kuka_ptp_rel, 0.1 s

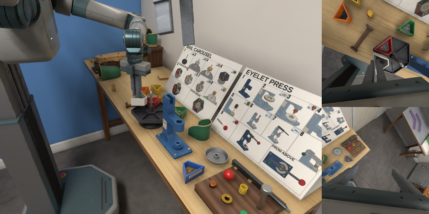R joints -7 134 7 113 107 -83 62, 458 -557 491, 0 -42 -91, -57 -74 35, 128. L joints 72 7 -93 110 71 -92 151, 432 -80 117, 0 0 -100, 73 -68 0, 8. Torso joints 848. Base. Camera 331 -933 574, 21 83 -52, 97 -24 1

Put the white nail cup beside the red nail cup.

L: PTP_REL {A1 -0.26, A2 -0.08, A3 -0.20, A4 -0.36, A5 -0.32, A6 0.22, A7 -0.20}
L: GRIP(0.3)
